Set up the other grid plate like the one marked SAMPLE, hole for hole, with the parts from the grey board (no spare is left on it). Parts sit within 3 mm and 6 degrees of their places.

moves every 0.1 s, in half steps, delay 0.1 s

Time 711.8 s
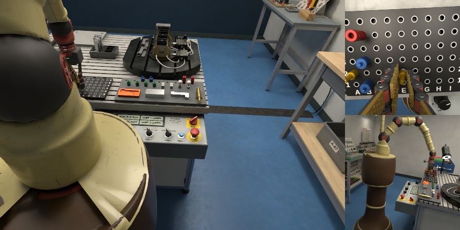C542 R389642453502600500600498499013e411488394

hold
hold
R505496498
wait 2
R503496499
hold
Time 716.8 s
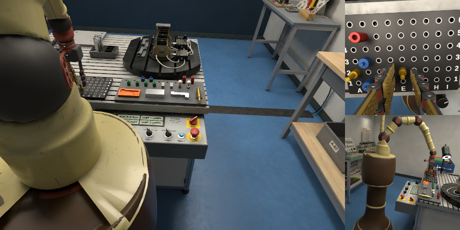C542 R389637454501600500600499499030e412485393

R579476524
R602492530
R608496532
R608498532
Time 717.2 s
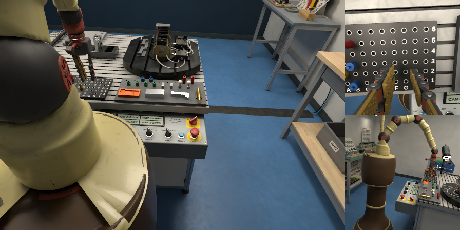C542 R403632458501600500600499499030e420481394

R608496532
R608494532
R607492534
R607494534
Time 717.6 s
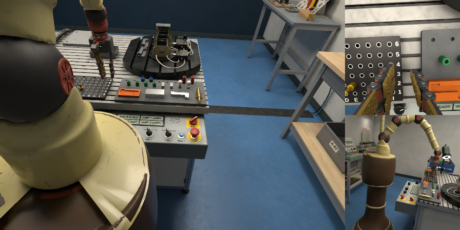C542 R424632465501600500600499499030e432482397

R607494534
R605496533
R600494535
R589498531
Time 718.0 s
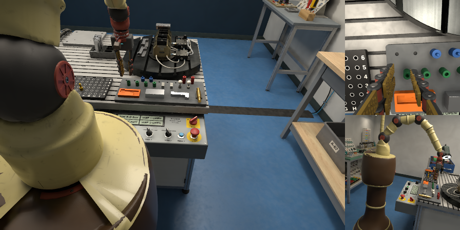C542 R445631473501600500600499499030e444485400

R577502523
R553512513
R528518505
R509520499
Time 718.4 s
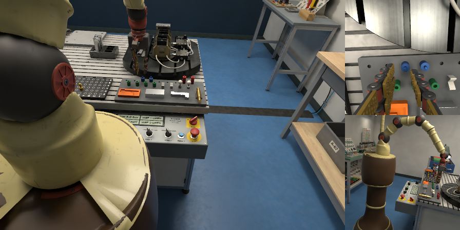C542 R461632479501600500600499499030e452489403

R501514498
R499506497
hold
R499496497502500501500
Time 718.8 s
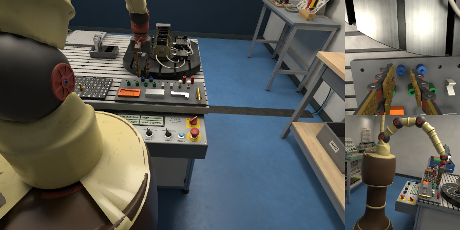C542 R463636479501600500600499499030e453492405

hold
hold
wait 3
R494496498
hold
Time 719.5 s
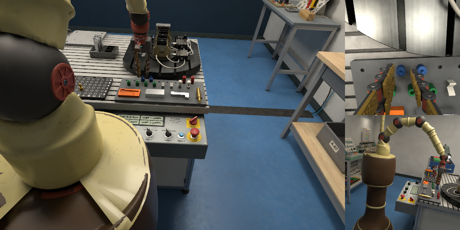C542 R463636479501600500600499499030e453492404

R495496496
hold
hold
hold
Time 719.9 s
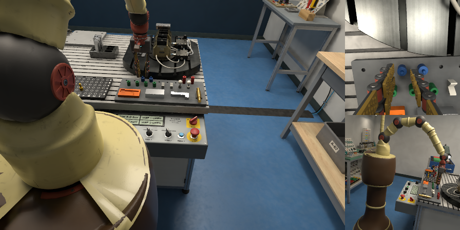C542 R462636479501600501600499499030e453492404

R498500499
R498504499
R496508498498500499500
R496512498
R497518497
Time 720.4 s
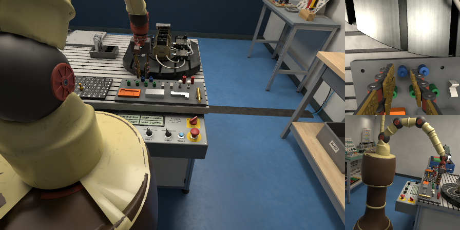C542 R462638479501600500600499499030e453493405

R499522497
R499520497
R499516497
R499510497
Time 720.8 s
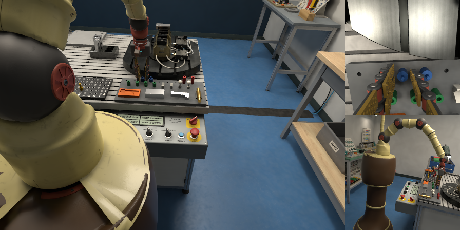C542 R462643479501600499600499499030e453496407

R499504497
hold
hold
R499496497500500500470
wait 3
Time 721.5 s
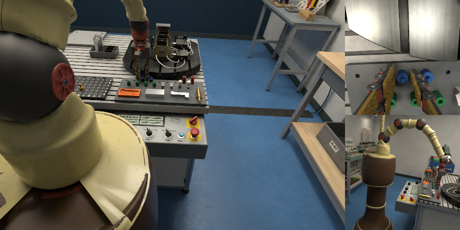C542 R462644479501600499600499499030e453498407

hold
hold
hold
hold
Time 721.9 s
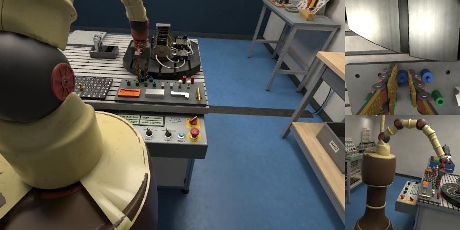C542 R462644479501600499600499499019e453498407

hold
hold
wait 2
R497492497
R497484497
